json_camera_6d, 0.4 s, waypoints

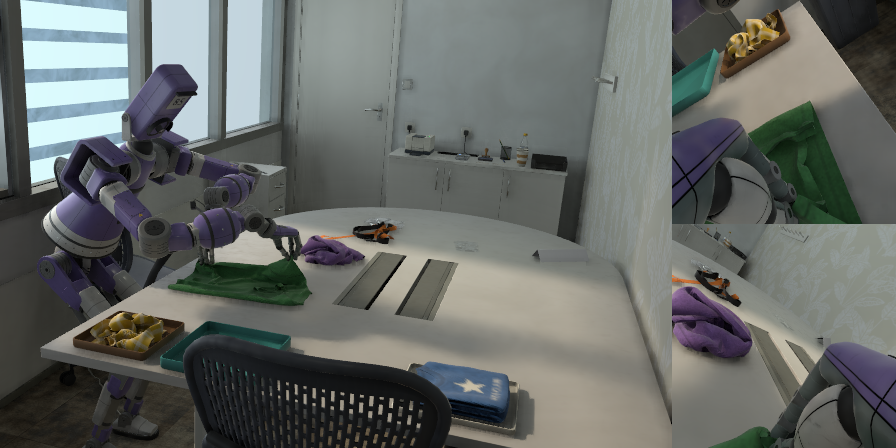R -149 102 2216, 21 87 45, 76 -44 49, 1, tips 13 37 125, 17 52 126, 3 52 126, -12 47 122. L -441 124 2268, -6 94 33, 8 -32 94, 0, tips 14 -43 125, 23 -52 126, 5 -45 124, -12 -47 122. Base. Camera 782, 6 -96 -26
{"right": {"position": [-0.149, 0.102, 2.216], "rotation": [-0.620, -0.236, 0.749, 0.755, -0.439, 0.487], "gripper": 0.001, "thumb": [0.013, 0.037, 0.125], "index": [0.017, 0.052, 0.126], "middle": [0.003, 0.052, 0.126], "ring": [-0.012, 0.047, 0.122]}, "left": {"position": [-0.441, 0.124, 2.268], "rotation": [-0.996, -0.077, 0.055, 0.077, -0.321, 0.944], "gripper": 0.000, "thumb": [0.014, -0.043, 0.125], "index": [0.023, -0.052, 0.126], "middle": [0.005, -0.045, 0.124], "ring": [-0.012, -0.047, 0.122]}, "base": [0.000, 0.000, 0.000]}

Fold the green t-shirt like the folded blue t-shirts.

{"right": {"position": [-0.161, 0.131, 2.182], "rotation": [-0.620, -0.237, 0.748, 0.754, -0.442, 0.486], "gripper": 0.000, "thumb": [0.018, 0.063, 0.114], "index": [0.020, 0.036, 0.119], "middle": [0.005, 0.043, 0.122], "ring": [-0.012, 0.048, 0.122]}, "left": {"position": [-0.447, 0.139, 2.247], "rotation": [-0.996, -0.076, 0.055, 0.077, -0.321, 0.944], "gripper": 0.000, "thumb": [0.017, -0.070, 0.114], "index": [0.019, -0.034, 0.119], "middle": [0.005, -0.040, 0.121], "ring": [-0.012, -0.047, 0.122]}, "base": [0.000, 0.001, 0.000]}
